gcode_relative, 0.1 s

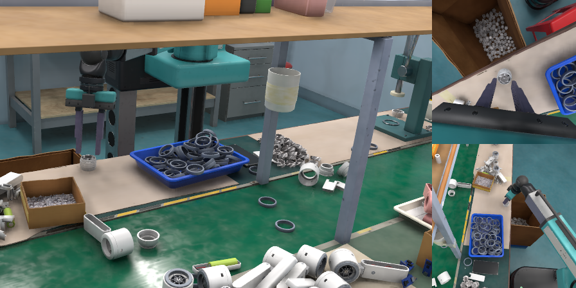R 449 -599 812, 18 -13 -98, 58 82 0, 42. Camera 1776 -1186 1423, -73 57 -37, 58 81 10

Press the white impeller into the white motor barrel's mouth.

G91 G1 X-0.3 Y0.6 Z-0.8 A0.8 B1.6 C0.0 S1.8
